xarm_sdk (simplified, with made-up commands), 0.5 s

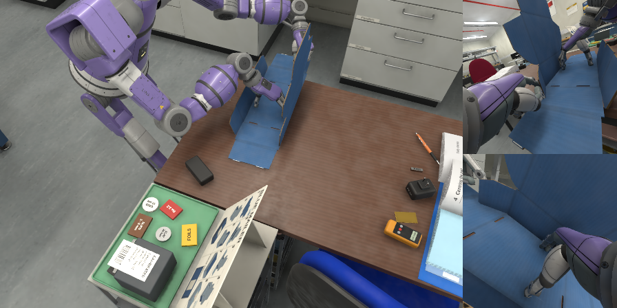R 434 144 756, 2 0 -100, 99 17 2, 89, tips 16 -5 124, 21 99 126, 4 99 125, -12 100 121. L 446 394 752, 4 -43 -90, -71 63 -33, 0, tips 33 -78 95, 34 -111 121, 5 -40 64, -10 -37 59. Base. Camera 768 -765 1771, -29 52 -80, 90 44 -4
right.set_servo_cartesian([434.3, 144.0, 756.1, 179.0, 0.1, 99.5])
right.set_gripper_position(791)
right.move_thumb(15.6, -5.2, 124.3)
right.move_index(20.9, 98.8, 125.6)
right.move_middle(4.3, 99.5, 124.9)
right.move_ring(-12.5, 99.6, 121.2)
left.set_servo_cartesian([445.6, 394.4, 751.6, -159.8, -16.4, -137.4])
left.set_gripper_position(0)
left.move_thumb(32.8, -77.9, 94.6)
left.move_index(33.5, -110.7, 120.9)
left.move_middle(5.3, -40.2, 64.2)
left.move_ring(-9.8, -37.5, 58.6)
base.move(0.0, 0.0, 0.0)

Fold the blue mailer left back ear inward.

right.set_servo_cartesian([433.2, 144.0, 746.1, 178.7, 0.1, 99.0])
right.set_gripper_position(654)
right.move_thumb(25.0, 7.0, 125.6)
right.move_index(20.9, 98.7, 125.6)
right.move_middle(4.4, 95.6, 126.9)
right.move_ring(-12.5, 99.7, 121.2)
left.set_servo_cartesian([431.3, 377.0, 761.0, -159.3, -16.3, -137.7])
left.move_thumb(32.9, -78.4, 95.0)
left.move_index(28.0, -107.5, 121.9)
left.move_middle(5.4, -40.2, 64.3)
left.move_ring(-10.0, -37.3, 58.9)
base.move(0.1, 0.2, 0.0)
